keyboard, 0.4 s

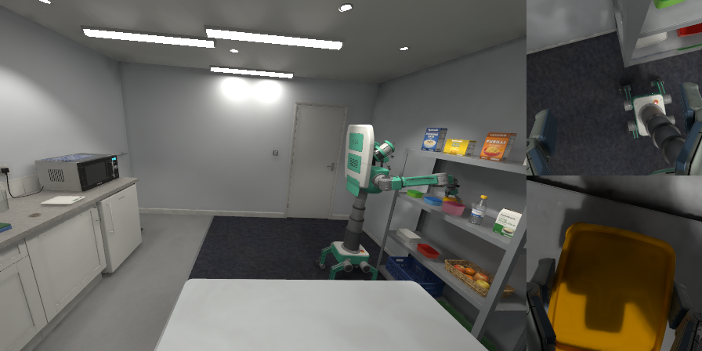R 1781 559 1654, 47 88 2, 5 0 -100, 108. L 1337 365 2020, 37 93 1, 4 0 -100, 116. Base. Camera 880, 2 25 97, 100 -6 0

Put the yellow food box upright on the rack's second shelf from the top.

R> f8 x9
